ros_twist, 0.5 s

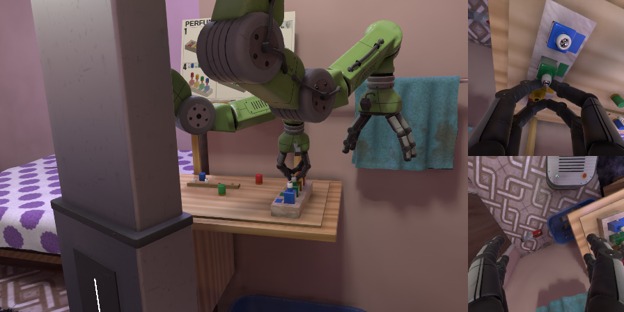R 458 -235 238, 2 0 -100, -1 100 0, 126, tips 18 -74 147, 18 74 147, -18 74 147, -18 -74 147. L 540 62 108, 20 16 -97, -64 77 -1, 6, tips 18 11 145, 18 -11 145, -18 -3 143, -18 7 144. Base. Camera -461 -593 472, 72 65 -24, 66 -75 -4

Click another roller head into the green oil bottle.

right_twist: {linear: {x: 0.001, y: 0.000, z: 0.000}, angular: {x: 0.00, y: 0.00, z: 0.00}}
right_gripper: {position: 0.126}
right_thumb: {thumb_x: 0.000, thumb_y: 0.000, thumb_z: 0.000}
right_index: {index_x: 0.000, index_y: 0.000, index_z: 0.000}
right_middle: {middle_x: 0.000, middle_y: 0.000, middle_z: 0.000}
right_ring: {ring_x: 0.000, ring_y: 0.000, ring_z: 0.000}
left_twist: {linear: {x: 0.000, y: 0.000, z: 0.018}, angular: {x: 0.00, y: 0.00, z: 0.00}}
left_gripper: {position: 0.000}
left_thumb: {thumb_x: -0.002, thumb_y: 0.033, thumb_z: 0.020}
left_index: {index_x: 0.000, index_y: -0.046, index_z: 0.030}
left_middle: {middle_x: 0.000, middle_y: -0.038, middle_z: 0.028}
left_ring: {ring_x: 0.000, ring_y: 0.038, ring_z: 0.028}
cmd_vel: {linear: {x: 0.000, y: 0.000}, angular: {z: 0.000}}
